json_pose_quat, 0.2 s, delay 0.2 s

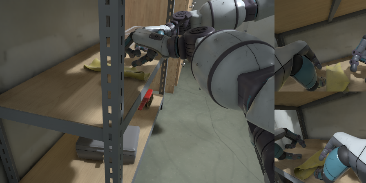R 538 -269 511, 5 73 -68, 94 19 28, 16, tips 21 33 153, 23 83 155, 9 55 92. L 564 -152 530, 60 -30 -74, -79 -11 -60, 14, tips 21 -34 153, 23 -82 155, 8 -54 93. Camera 359 517 757, 22 -86 -45, -96 -27 4
{"right": {"position": [0.538, -0.269, 0.511], "rotation": [0.212, -0.537, -0.742, -0.340], "gripper": 0.016, "thumb": [0.021, 0.033, 0.153], "index": [0.023, 0.083, 0.155], "middle": [0.009, 0.055, 0.092]}, "left": {"position": [0.564, -0.152, 0.530], "rotation": [0.113, -0.662, 0.658, -0.342], "gripper": 0.014, "thumb": [0.021, -0.034, 0.153], "index": [0.023, -0.082, 0.155], "middle": [0.008, -0.054, 0.093]}}

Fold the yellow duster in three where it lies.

{"right": {"index": [0.022, 0.083, 0.155]}, "left": {"position": [0.501, -0.153, 0.510], "rotation": [0.129, -0.633, 0.676, -0.353]}}
